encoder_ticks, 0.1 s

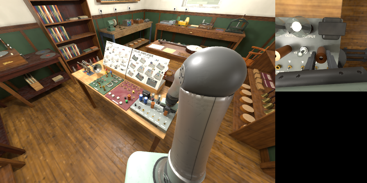R joints -22 16 -28 134 13 27 9, 412 -34 109, 9 -4 -100, -43 -90 -1, 28. Torso joints 505. Head 5 46. Camera 13 156 718, 70 6 -72, 8 -100 0
1801,2226,1725,3571,2194,2359,2151,28,505,2100,2569

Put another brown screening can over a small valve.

1805,2231,1729,3573,2200,2353,2145,18,505,2099,2569
